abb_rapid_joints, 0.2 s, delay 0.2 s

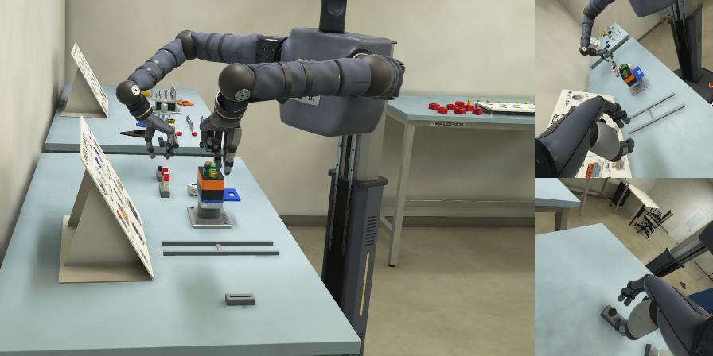R joints 89 75 -114 99 109 -95 -143, 332 -421 922, -1 1 -100, -96 27 1, 28, tips 15 25 124, 24 68 125, 6 68 125, -10 41 66, -21 40 60. L joints 100 42 -106 56 138 -92 -98, 582 291 1088, 0 0 -100, 34 94 0, 26, tips 14 -26 124, 24 -67 125, 6 -67 125, -10 -40 66, -22 -39 60. Torso joints 754. Base. Camera 1465 1550 1490, -60 -76 -27, -79 60 8
T_ROB_R: MoveAbsJ [88.9,74.8,-113.5,99.1,109.4,-95.2,-143.1], vmax, fine, tool0;
T_ROB_R: g_MoveTo 27.8;
T_ROB_R: Set_thumb [14.7,25.3,124.2];
T_ROB_R: Set_index [23.9,68.2,125.1];
T_ROB_R: Set_middle [6.2,68.1,125.4];
T_ROB_R: Set_ring [-9.6,40.5,66.4];
T_ROB_R: Set_little [-21.0,39.5,59.6];
T_ROB_L: MoveAbsJ [100.3,42.2,-105.8,56.2,137.9,-91.9,-97.9], vmax, fine, tool0;
T_ROB_L: g_MoveTo 26.1;
T_ROB_L: Set_thumb [14.4,-26.2,124.0];
T_ROB_L: Set_index [23.7,-67.4,125.2];
T_ROB_L: Set_middle [6.1,-67.3,125.0];
T_ROB_L: Set_ring [-10.1,-40.0,65.8];
T_ROB_L: Set_little [-21.6,-38.7,59.8];
Set_torso [754.2];
Set_base [0.0,0.0,0.0];

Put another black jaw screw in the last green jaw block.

T_ROB_R: MoveAbsJ [89.2,74.5,-114.6,98.9,109.3,-94.2,-143.3], vmax, fine, tool0;
T_ROB_R: Set_thumb [14.8,25.3,124.2];
T_ROB_R: Set_little [-20.8,39.5,59.7];
T_ROB_L: MoveAbsJ [100.3,42.3,-105.8,56.3,137.9,-91.9,-97.8], vmax, fine, tool0;
T_ROB_L: g_MoveTo 26.3;
T_ROB_L: Set_thumb [14.3,-26.0,123.9];
T_ROB_L: Set_index [23.7,-67.3,125.2];
T_ROB_L: Set_middle [6.0,-66.8,125.2];
T_ROB_L: Set_ring [-10.2,-39.9,65.8];
T_ROB_L: Set_little [-21.4,-38.7,59.8];
